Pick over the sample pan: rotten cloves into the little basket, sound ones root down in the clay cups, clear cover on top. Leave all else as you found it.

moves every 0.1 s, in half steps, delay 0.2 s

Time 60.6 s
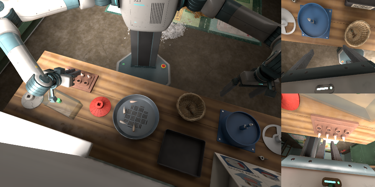C566 R423692363520574564405500530021e365625390 L620678325500600500400500504128e668646386

R589502458467538516500
R589502458468538517500
R589502458468538517500
R589502458469538519500e532466462
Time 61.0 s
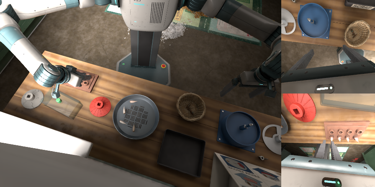C566 R438692356524586545413499550021e365621389 L620678325500600500400500504128e668645386

R590502460470538521500e540460453
R587500459473538522500e552454442
R585500460474538523500e564452433
R585500460475538525500e579448423
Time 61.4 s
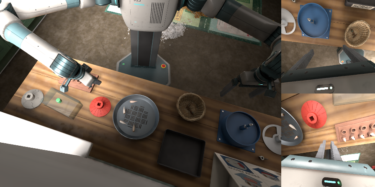C566 R452693349521595524426499567021e370616384 L620678325500600500400500504128e668645386

R588502461478536526500e597446415
R591500462479536528500
R591502462480536529500
R587502459481538531500
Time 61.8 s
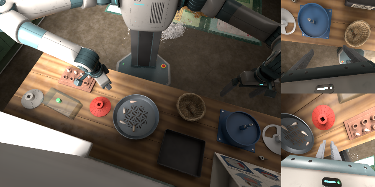C566 R466693342510599508441499581021e382607372 L620678325500600500400500504128e668645386

R583502457482538530500
R583506457485538531500
R582510458485538531500e673472433
R574522464489536534500e675484441
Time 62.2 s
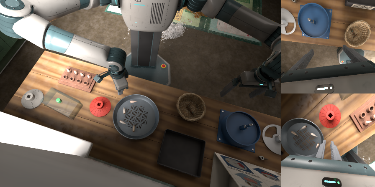C566 R481694335493600498460499592021e405599358 L620678325500600500400500504128e668645386

R560532472489536534500e665500451
R540540481491534534500e644516460
R521542488492532532500
R508534498495526523500
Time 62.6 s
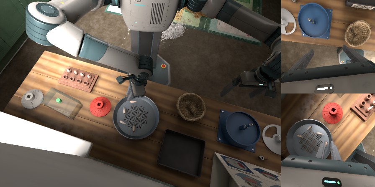C566 R493698329473596495480499598021e432595348 L621678325500600500400500504128e668646385

R501522502497518515500
hold
hold
hold
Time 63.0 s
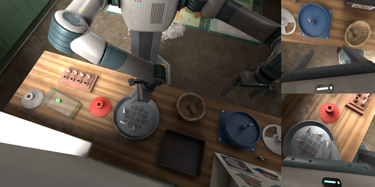C566 R495703328460592498494500600021e448599344 L620678325500600500400500504128e668646385

R499500503
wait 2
R495512503500500500497
R492526502
R492538502
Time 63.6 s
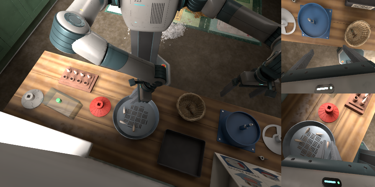C566 R495704328459591498495500600021e450599343 L620678325500600500400500504128e668646385

R494538501
R496530502
R496520502
R497510499
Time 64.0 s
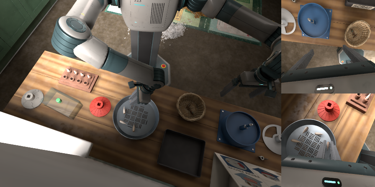C566 R494710329459591498495500600018e450603342 L620678325500600500400500504128e668646385

R499504498
R509502500
R518502504
R519502506
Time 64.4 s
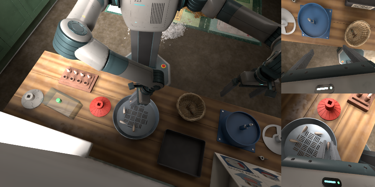C566 R494712328459591498495500600018e450605342 L620678325500600500400500504128e668646385

R512504505
hold
hold
hold
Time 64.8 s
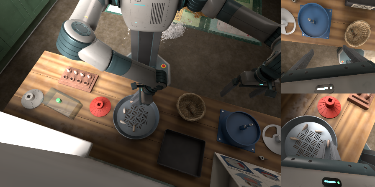C566 R496712328459591498495500600018e453605341 L620678325500600500400500504128e668645385

R499504503500500500491
hold
hold
R499504503499500498497
R499494503500500491500
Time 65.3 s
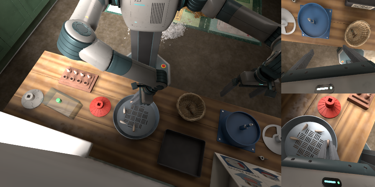C566 R497712328458591498495500600012e453605341 L620678325500600500400500504128e668646385

R499476503502498478496
R494448506502496467500
R488418507502496458500e368454533
R467410516502496453500e340458549
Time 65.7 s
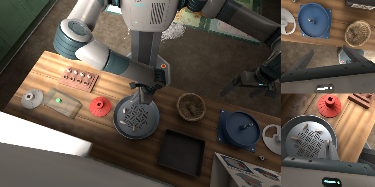C566 R497710328464593498495500600012e450605342 L621678325500600500400500504128e668646385

R444418522504496452500e313476563
R418440529505494451500e293506579
R398464535505494451500e283532596
R388482541505496451500e286554612
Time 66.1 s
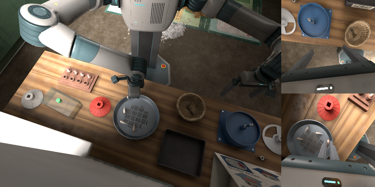C566 R491697331489599499492501600012e426598348 L620678325500600500400500504128e668645386

R386492546505496451500e295570630
R384494547505496451500e313582646
R383496548505496451500e333588657
R382494546506494453500e355588664
